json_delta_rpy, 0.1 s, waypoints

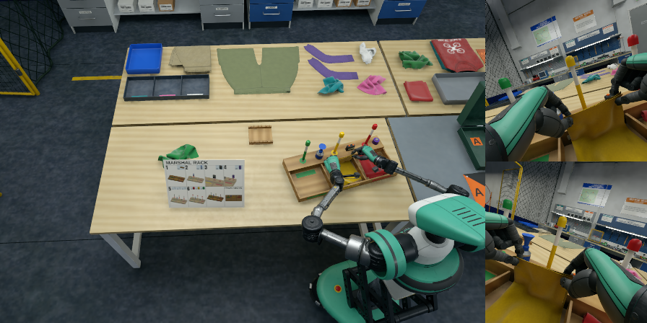R 649 -52 119, 46 45 -76, 84 5 54, 0, tips 14 43 123, 17 53 124, 7 45 63, -10 43 56, -22 42 51. L 644 70 122, 52 -39 -76, -84 -5 -54, 0, tips 15 -40 123, 17 -53 125, 6 -45 63, -10 -43 56, -22 -42 51. Base. Camera -187 864 1725, 51 -15 -84, -29 -96 0

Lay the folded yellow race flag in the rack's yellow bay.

{"right": {"position": {"x": -8.5, "y": -1.1, "z": -3.6}, "rotation": {"roll": 0.1, "pitch": 1.3, "yaw": 0.4}, "thumb": {"thumb_x": 5.9, "thumb_y": 30.9, "thumb_z": -17.6}, "index": {"index_x": 6.7, "index_y": -29.9, "index_z": -18.0}, "ring": {"ring_x": 0.0, "ring_y": -0.9, "ring_z": 0.6}, "little": {"little_x": 0.4, "little_y": -0.2, "little_z": 0.7}}, "left": {"position": {"x": -8.5, "y": -0.8, "z": -4.2}, "rotation": {"roll": -0.4, "pitch": 1.5, "yaw": 0.3}, "thumb": {"thumb_x": 4.7, "thumb_y": -33.9, "thumb_z": -18.4}, "index": {"index_x": 7.2, "index_y": 32.1, "index_z": -19.3}, "ring": {"ring_x": 0.2, "ring_y": 0.3, "ring_z": 0.1}, "little": {"little_x": 0.7, "little_y": 0.8, "little_z": 0.3}}, "base": {"forward": -0.1, "left": 0.4, "turn_left": 0.0}}
